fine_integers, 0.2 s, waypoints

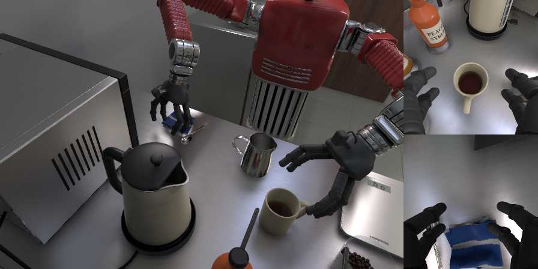R 637 -261 40, 27 -10 -96, -27 -96 3, 76, tips 19 -44 147, 18 48 147, -18 35 147, -18 -50 147. L 776 167 151, 43 -53 -73, -77 -64 0, 104, tips 18 60 147, 18 -60 147, -18 -59 147, -18 59 147. Camera 1174 105 609, -66 -30 -69, -45 89 4
63722,-26130,4036,30172,-4039,4381,7555,1855,-4402,14669,1842,4754,14650,-1842,3461,14659,-1842,-4981,14663,77616,16666,15141,24098,-11327,9470,10413,1842,5999,14703,1842,-6013,14718,-1842,-5924,14707,-1842,5934,14695

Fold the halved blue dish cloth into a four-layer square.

63704,-26126,4011,30189,-3979,4386,5872,1856,-3762,14667,1842,3654,14650,-1842,3517,14662,-1842,-3881,14663,77623,16659,15164,24098,-11325,9471,10444,1842,5944,14696,1842,-5979,14713,-1842,-5939,14702,-1842,5941,14690
